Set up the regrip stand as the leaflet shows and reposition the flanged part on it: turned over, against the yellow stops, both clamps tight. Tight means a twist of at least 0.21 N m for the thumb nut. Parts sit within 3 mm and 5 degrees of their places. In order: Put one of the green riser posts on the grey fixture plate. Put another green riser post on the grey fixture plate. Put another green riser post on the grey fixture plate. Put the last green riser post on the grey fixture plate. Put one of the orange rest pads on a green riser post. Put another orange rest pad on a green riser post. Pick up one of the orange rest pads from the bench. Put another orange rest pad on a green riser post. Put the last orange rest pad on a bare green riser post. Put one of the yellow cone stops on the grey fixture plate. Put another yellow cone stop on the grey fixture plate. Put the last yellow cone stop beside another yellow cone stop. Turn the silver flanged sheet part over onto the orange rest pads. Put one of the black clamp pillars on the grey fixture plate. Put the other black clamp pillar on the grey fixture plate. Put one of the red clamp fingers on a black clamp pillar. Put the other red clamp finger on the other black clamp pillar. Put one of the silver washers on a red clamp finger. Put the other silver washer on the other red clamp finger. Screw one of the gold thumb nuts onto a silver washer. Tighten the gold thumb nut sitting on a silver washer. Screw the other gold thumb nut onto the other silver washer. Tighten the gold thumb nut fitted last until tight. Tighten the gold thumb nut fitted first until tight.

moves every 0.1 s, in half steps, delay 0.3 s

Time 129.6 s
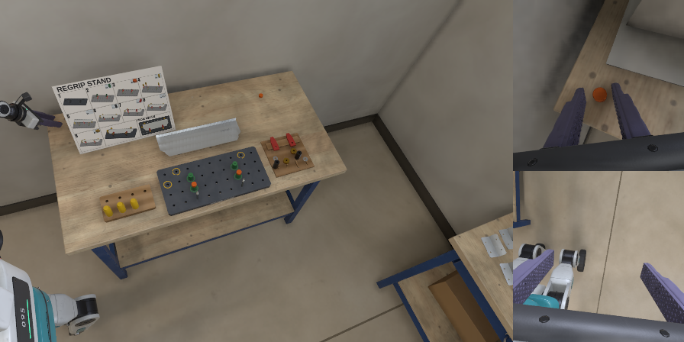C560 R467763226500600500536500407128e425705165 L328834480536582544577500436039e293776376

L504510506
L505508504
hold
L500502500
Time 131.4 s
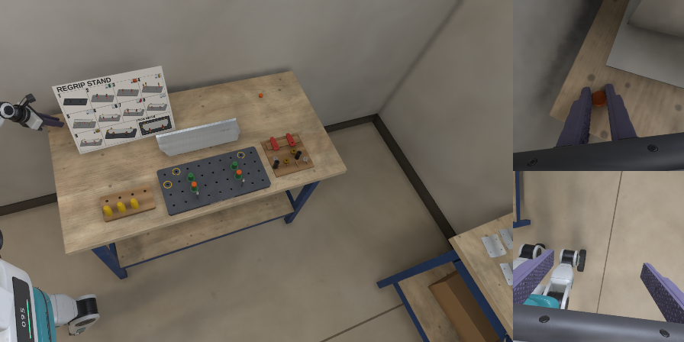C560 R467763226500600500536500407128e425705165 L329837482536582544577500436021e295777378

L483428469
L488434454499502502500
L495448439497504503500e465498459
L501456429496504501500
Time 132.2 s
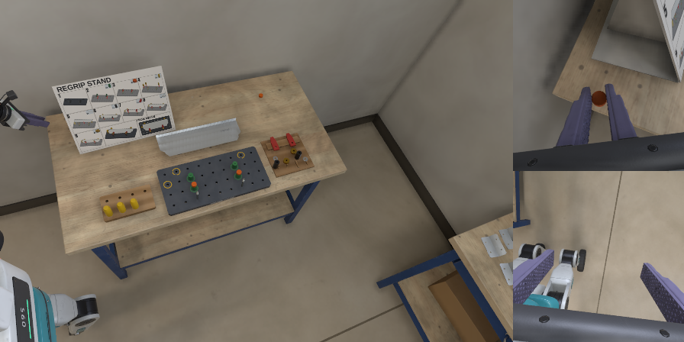C560 R467764226500600500536500407128e425705165 L326816467536583543576501435021e283773366

L514468420495506503500
L525472426493506502500
L534478431493506502500
L543482436496508501500e493502483
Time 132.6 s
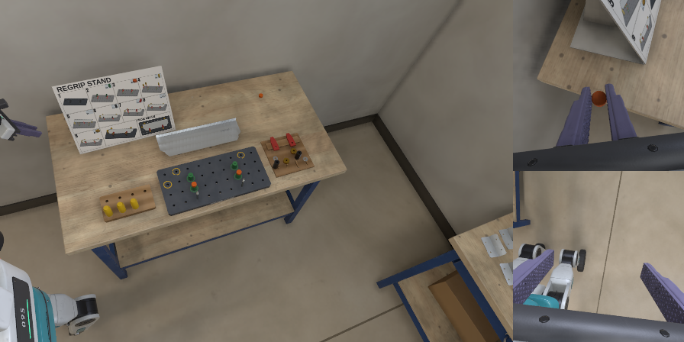C560 R467763226500600500536500407128e425705165 L327807447535585539573501432021e276772355

L551484441499510497500
L560488448499510496500
L567490453501510498500
L572494455501510498500e505502510
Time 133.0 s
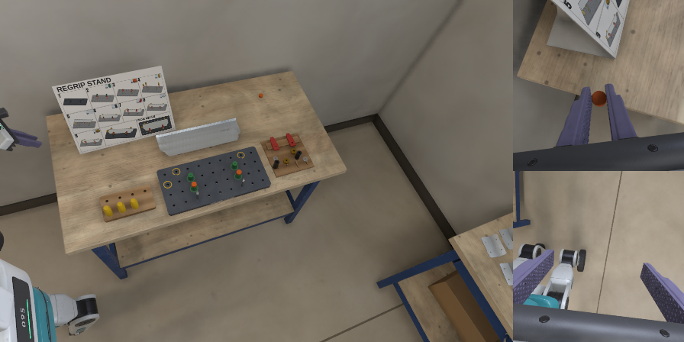C560 R467764226500600500536500407128e425705165 L334802432535587535570501429021e273771349

L579498455501510496500
L582500458501510496500
L581500460501510498500e512496534
L581500460499510497500
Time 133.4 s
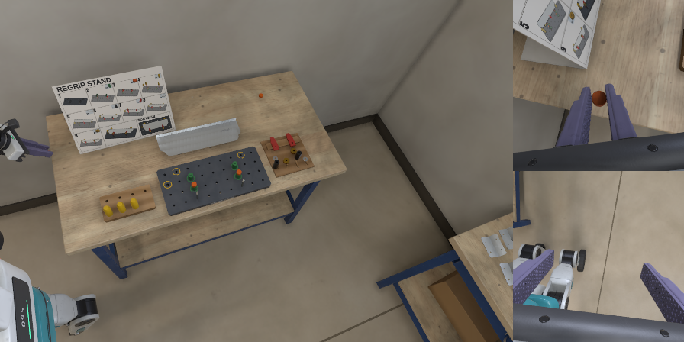C560 R467763226500600500536500407128e425705164 L349800422539586534565500424021e273772349

L580500462499510497500
L581498460501510498500e524490548
L582496458501510496500
L582496458501510496500
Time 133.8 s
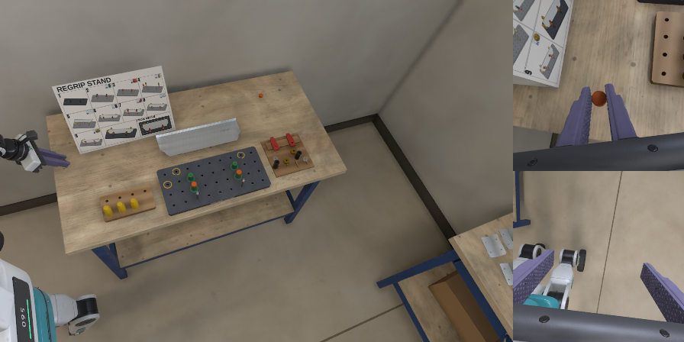C560 R467764226500600500536500407128e425705165 L366800412542585531560500420021e276771356

L580496457501510498500
L580496457501510498500e547484560
L582496458501508496500
L580494457501508496500
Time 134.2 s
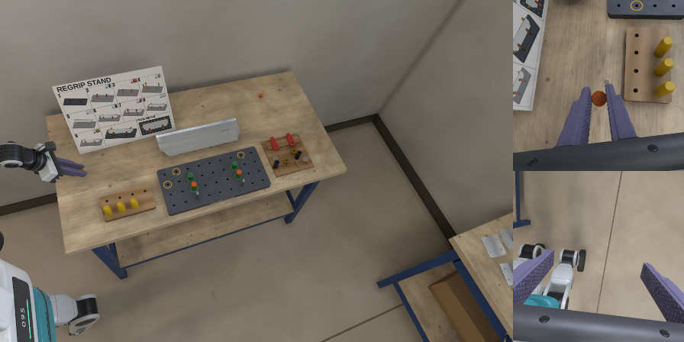C560 R467763226500600500536500407128e425705165 L382800404545584529555500416021e282767367

L577496459501510498500
L572498461501510498500
L566500467501508498500
L551498475501506496500
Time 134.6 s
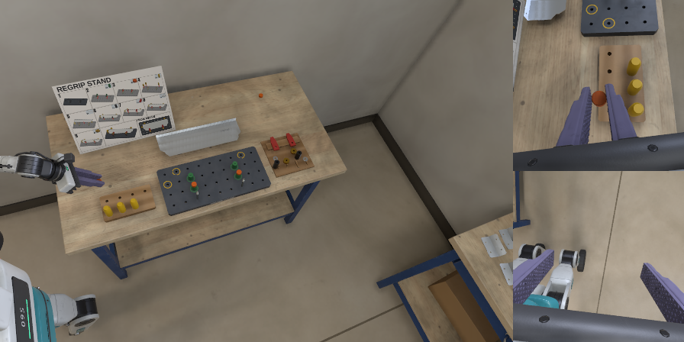C560 R467764226500600500536500407128e426705164 L402799394549583527548500412021e295762381

L533498484501504498500
L515498492
hold
L500500500
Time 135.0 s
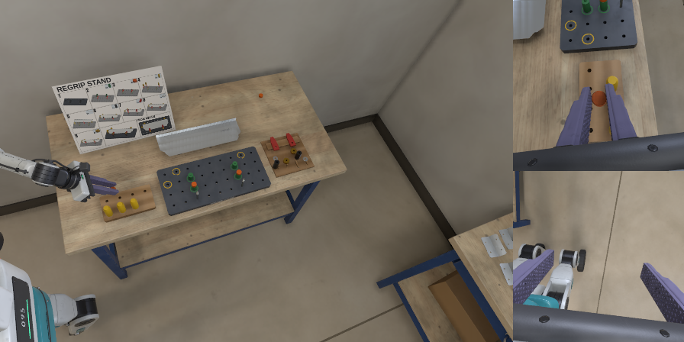C560 R467764226500600500536500407128e426705164 L414799387551582525543500410021e308758390

hold
B501500500
B504500500
B509500500
B515500500
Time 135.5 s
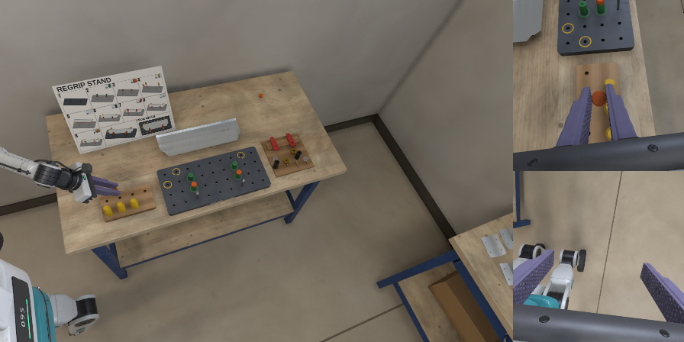C560 R467763226500600500536500407128e426705164 L416798387551582524543500410021e311757392

B522500500
B528500500
B534500500
B540500500
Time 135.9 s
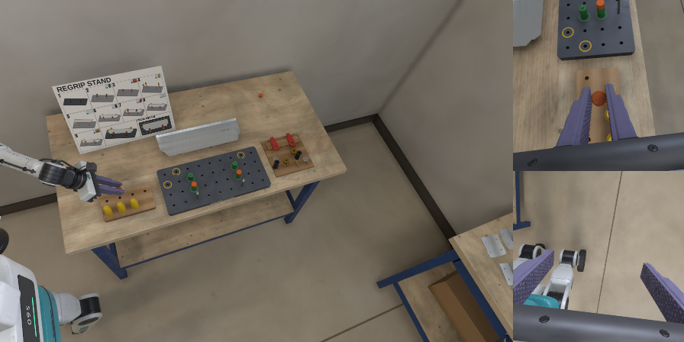C560 R471763228500600500536500407128e429705166 L420798388551582524543500410021e314757393

B545500500
B550500499
B554500499
B559500500
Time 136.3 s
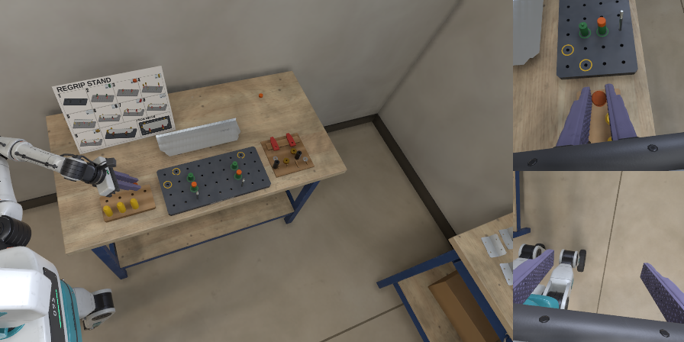C560 R484763233500600500536500407128e442705171 L432798393551582524543500410021e327757398

B562500500
B565500500
B568500500
B570500500
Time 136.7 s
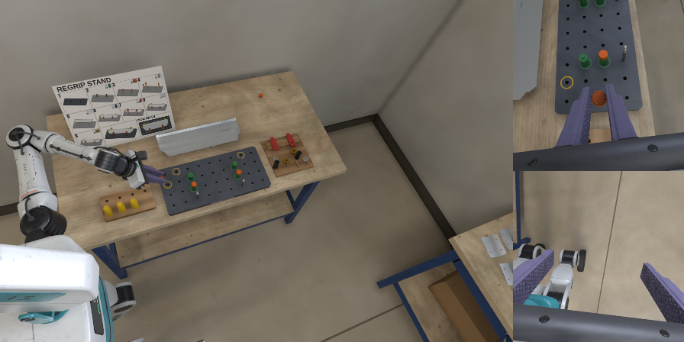C560 R506763241500600500536500407128e464705179 L454798401551582524543500410021e349757407

B571500499
B572500499
B573500500
B572500500
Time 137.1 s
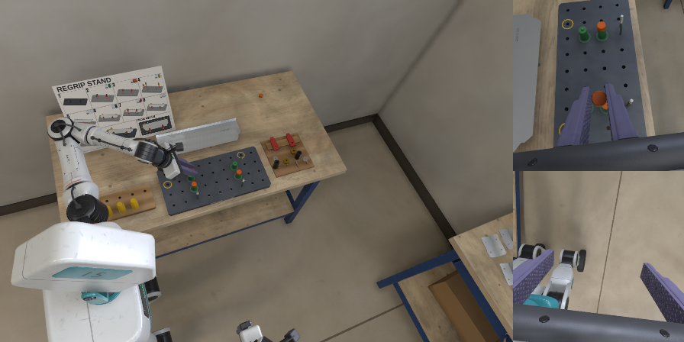C560 R537763253500600500536500407128e492705190 L486798414551582524543500410021e377757417

B571500500
B570500499
B569500499
B566500500
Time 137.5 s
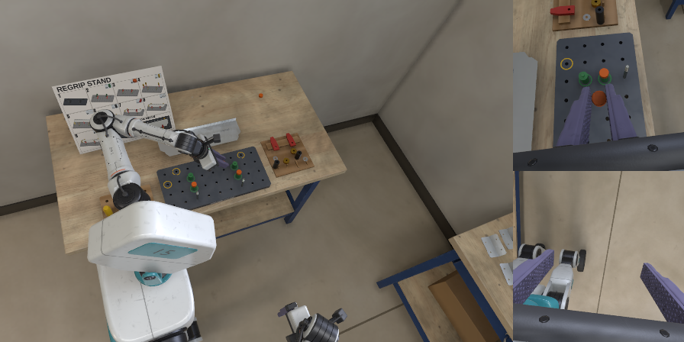C560 R567764265500600500536500407128e521705201 L516798425551582524543500410021e407757429

B562500500
B559500500
B555500500
B551500500
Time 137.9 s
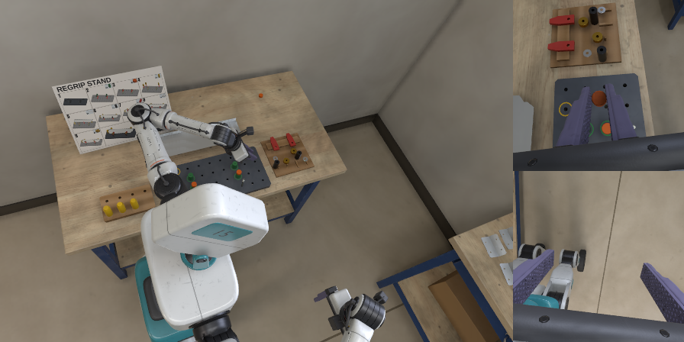C560 R595764275500600500536500407128e549705212 L544799436551582524543500410021e435757440

B546500499
B540500499
B534500500
B529500500
